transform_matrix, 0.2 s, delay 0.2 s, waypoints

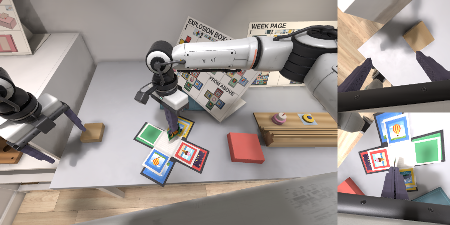R 406 -76 106, -18 -11 -98, 84 50 -21, 0. L 401 280 118, 0 0 -100, 79 -62 0, 114. Base. Head -10 54. Camera 142 -13 565, 58 -10 -81, -17 -98 0
right matrix: -0.507 0.843 -0.179 0.406 0.862 0.495 -0.110 -0.076 -0.004 -0.210 -0.978 0.106; gripper: 0.000
left matrix: 0.618 0.786 0.001 0.401 0.786 -0.618 0.002 0.280 0.003 0.000 -1.000 0.118; gripper: 0.114
base: 0.000 0.000 0.000
head: -0.173 0.941

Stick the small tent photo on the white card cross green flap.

right matrix: -0.785 0.607 -0.128 0.415 0.620 0.768 -0.161 -0.022 0.001 -0.206 -0.979 0.068
left matrix: 0.624 0.781 0.001 0.401 0.781 -0.624 0.004 0.280 0.004 -0.001 -1.000 0.118
head: -0.173 0.940
